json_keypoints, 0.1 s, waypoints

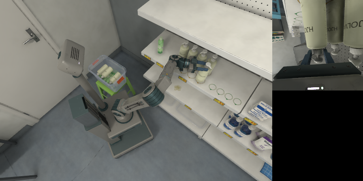R 709 -81 1057, 79 -60 -12, 60 80 0, 41. Base. Camera 83 -446 1890, 13 45 -88, 90 -43 -9
{"arm": {"points": [613.9, -9.5, 1071.1, 690.6, -105.7, 1057.1, 727.3, -57.2, 1057.2]}, "base": [0.0, 0.0, 0.000]}

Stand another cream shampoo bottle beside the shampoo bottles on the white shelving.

{"arm": {"points": [594.1, 9.4, 1070.5, 670.0, -87.6, 1056.5, 707.4, -38.7, 1056.6]}, "base": [0.0, -0.1, 0.001]}
